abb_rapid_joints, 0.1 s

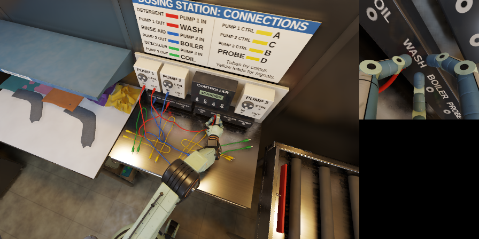R joints 18 47 90 -36 -48 87, 747 -140 998, 97 14 -22, 23 -88 43, 25, tips 0 -21 146, 18 10 146, -18 10 147. Torso joints 280. Base. Camera 199 -141 1909, 44 20 -88, 38 -93 -2
MoveAbsJ [18.2,47.2,90.3,-36.5,-48.1,86.8], vmax, fine, tool0;
g_MoveTo 25.5;
Set_thumb [0.0,-21.2,146.4];
Set_index [17.8,10.0,146.2];
Set_middle [-17.9,10.2,146.6];
Set_torso [280.0];
Set_base [0.0,0.0,0.0];

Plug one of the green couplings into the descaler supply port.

MoveAbsJ [16.8,44.4,94.0,-25.3,-46.4,78.0], vmax, fine, tool0;
g_MoveTo 26.1;
Set_thumb [0.0,-21.8,146.4];
Set_index [18.2,10.3,146.2];
Set_middle [-18.2,10.5,146.7];
Set_base [0.3,0.0,0.0];
